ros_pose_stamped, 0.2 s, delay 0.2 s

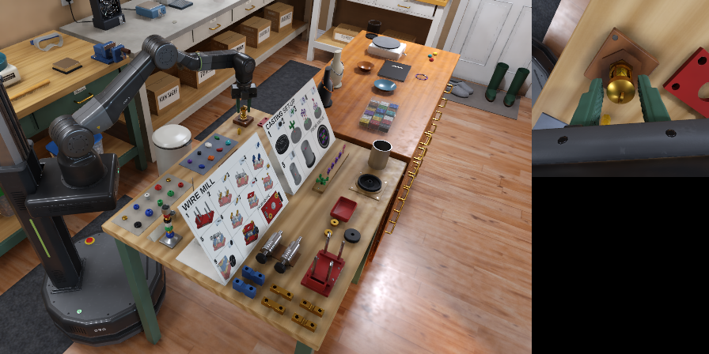R 729 290 69, 0 0 -100, 100 -1 0, 37. Base. Camera 468 -1245 1064, 18 72 -67, 98 -20 5
pose: {position: {x: 0.7290, y: 0.2904, z: 0.0694}, orientation: {x: -0.710, y: -0.704, z: 0.001, w: 0.001}}
gripper: {position: 0.0366}
base: {forward: 0.0000, left: 0.0000, turn_left: 0.000}

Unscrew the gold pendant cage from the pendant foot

pose: {position: {x: 0.7293, y: 0.2905, z: 0.0691}, orientation: {x: -0.825, y: -0.566, z: -0.002, w: 0.000}}
gripper: {position: 0.0000}
